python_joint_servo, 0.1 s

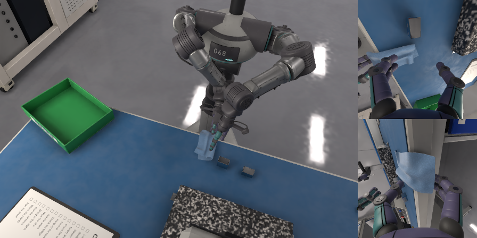R joints 110 -15 45 106 -141 -76 -38, 375 47 860, 88 6 -46, -46 -3 -89, 42, tips 0 -27 96, 8 27 97, -8 27 97. L joints 116 16 57 70 116 58 32, 468 72 946, 31 -15 -94, 92 -20 34, 60, tips 0 36 96, 8 -35 97, -8 -35 97. Torso joints 268. Camera 935 100 1622, -59 -19 -78, -34 94 2
right.servo_j([1.927, -0.267, 0.786, 1.842, -2.458, -1.322, -0.661])
right.gripper.move(0.042)
right.move_thumb(0.000, -0.027, 0.096)
right.move_index(0.008, 0.027, 0.097)
right.move_middle(-0.008, 0.027, 0.097)
left.servo_j([2.024, 0.284, 1.002, 1.219, 2.022, 1.019, 0.561])
left.gripper.move(0.060)
left.move_thumb(0.000, 0.036, 0.096)
left.move_index(0.008, -0.035, 0.097)
left.move_middle(-0.008, -0.035, 0.097)
torso.move(0.268)

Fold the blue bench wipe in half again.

right.servo_j([1.872, -0.292, 0.763, 1.852, -2.541, -1.446, -0.608])
right.move_index(0.008, 0.026, 0.097)
right.move_middle(-0.008, 0.026, 0.097)
left.servo_j([1.987, 0.164, 0.942, 1.170, 1.958, 0.909, 0.801])
left.move_middle(-0.008, -0.036, 0.097)
